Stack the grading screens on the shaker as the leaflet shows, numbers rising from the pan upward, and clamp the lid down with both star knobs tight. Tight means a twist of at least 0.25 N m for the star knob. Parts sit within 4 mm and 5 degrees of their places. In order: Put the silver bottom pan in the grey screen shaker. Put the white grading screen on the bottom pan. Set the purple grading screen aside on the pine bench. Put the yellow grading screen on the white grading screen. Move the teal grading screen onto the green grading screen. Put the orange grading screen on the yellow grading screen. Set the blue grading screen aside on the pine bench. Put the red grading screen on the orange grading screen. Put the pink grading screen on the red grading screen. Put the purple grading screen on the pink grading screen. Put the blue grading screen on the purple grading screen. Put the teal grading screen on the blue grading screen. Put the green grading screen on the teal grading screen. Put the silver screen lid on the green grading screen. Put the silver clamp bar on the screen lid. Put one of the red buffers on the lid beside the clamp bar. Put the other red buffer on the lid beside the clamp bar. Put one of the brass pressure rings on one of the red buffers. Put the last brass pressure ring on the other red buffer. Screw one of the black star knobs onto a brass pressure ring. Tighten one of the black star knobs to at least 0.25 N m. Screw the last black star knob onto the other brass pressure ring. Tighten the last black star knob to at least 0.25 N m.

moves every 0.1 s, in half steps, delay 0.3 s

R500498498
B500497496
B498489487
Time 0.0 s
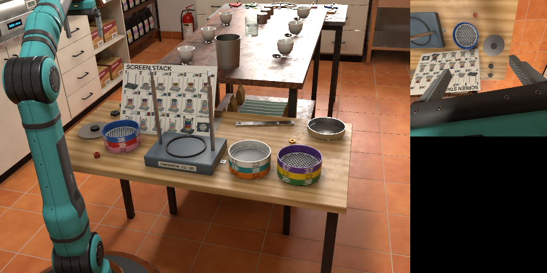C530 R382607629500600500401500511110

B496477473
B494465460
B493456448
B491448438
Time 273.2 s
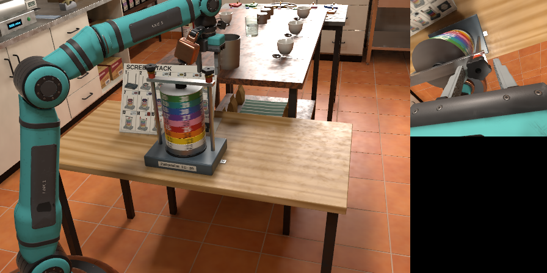C530 R494631586500600500596500473054

R496496501500352500500
R497498501500350500500
R497498501500350500500
R497498500501350499500
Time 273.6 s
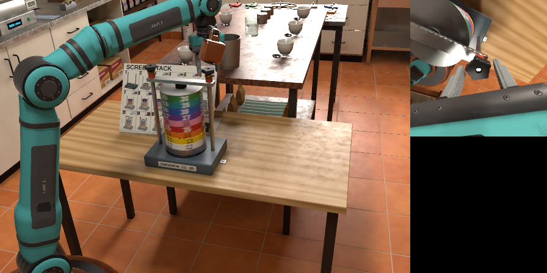C530 R494631586500600500586500551054

R494496499502352499500
R496496500502352499500
R496498499500352500500
R496498498500352500500
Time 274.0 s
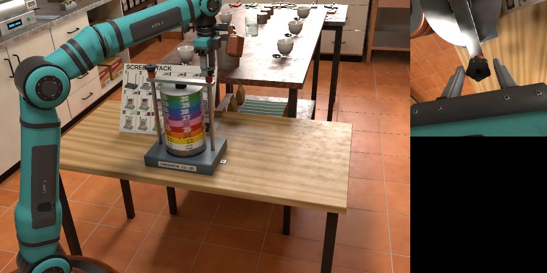C530 R494631586500600500519500598054

R497498497500352500500
R497498497501350498500
R497498498501350498500
R497498497500350500500
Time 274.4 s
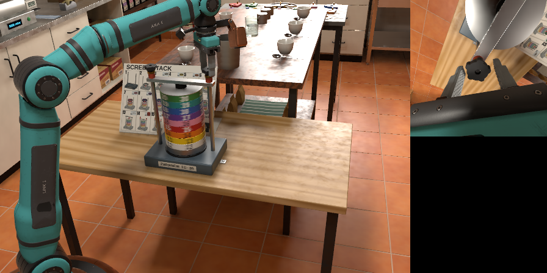C530 R494631586500600500441500581054

R496498498501352502500
R499498496501352502500
R500498496500352500500
R498496496500352500500
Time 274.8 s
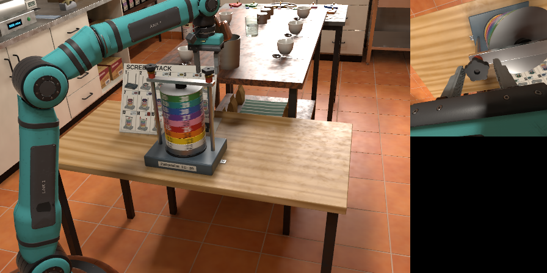C530 R493631586500600500401500510054

R499496497500352500500
R498498499500370500500
R500498500500394500500
R499498498500430500500
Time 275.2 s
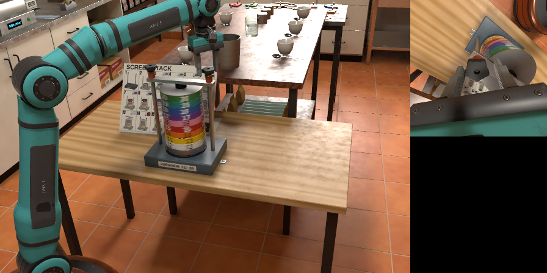C530 R493631586500600500425500434054

R499498498500462500460
R499498498500486500460
R497498499500496500460
R497498497498500501490
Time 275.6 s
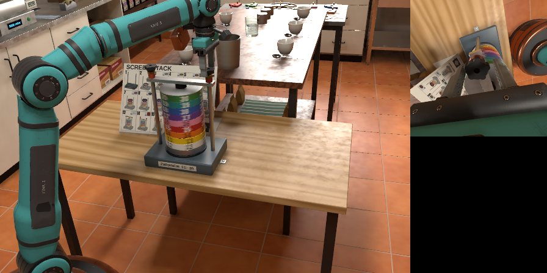C530 R494631586500600500464500407046

R497498497498502501490
R497498497498524501490
R497498497498552501500
R495498498498588501500
R495498498498618501500
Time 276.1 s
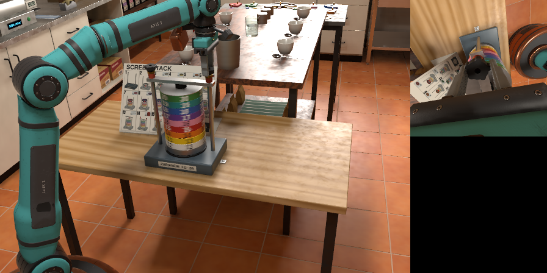C530 R494631586500600501466501406041

R494498499499638503500
R496498498500646503500
R496498499500650503500
R496498498501650503500
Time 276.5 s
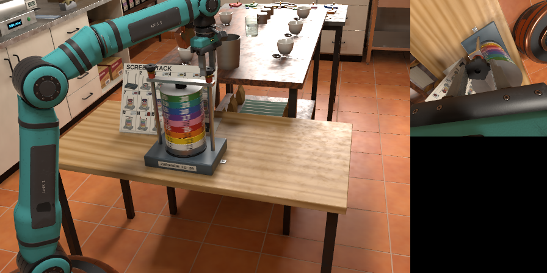C530 R494631586501600500426501432041

R496498499500652502500
R496498498500652502500
R496498499500652502500
R495498498501650502500
